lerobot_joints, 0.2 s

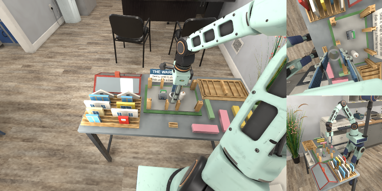R joints 38 30 48 116 -30 47 -63, 453 14 177, -1 1 -100, 100 1 -1, 45. Torso joints 405. Base. Camera -4 141 730, 63 5 -78, 7 -100 0
{"j1.pos": 37.7, "j2.pos": 29.9, "j3.pos": 47.9, "j4.pos": 116.2, "j5.pos": -29.5, "j6.pos": 47.1, "j7.pos": -63.4, "grip.pos": 32, "t1.pos": 405.3, "forward.pos": 0.0, "left.pos": 0.0, "turn_left.pos": 0.0}

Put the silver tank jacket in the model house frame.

{"j1.pos": 37.4, "j2.pos": 34.6, "j3.pos": 45.4, "j4.pos": 108.2, "j5.pos": -31.4, "j6.pos": 50.4, "j7.pos": -67.0, "grip.pos": 28, "t1.pos": 405.3, "forward.pos": -0.1, "left.pos": 0.1, "turn_left.pos": 0.0}
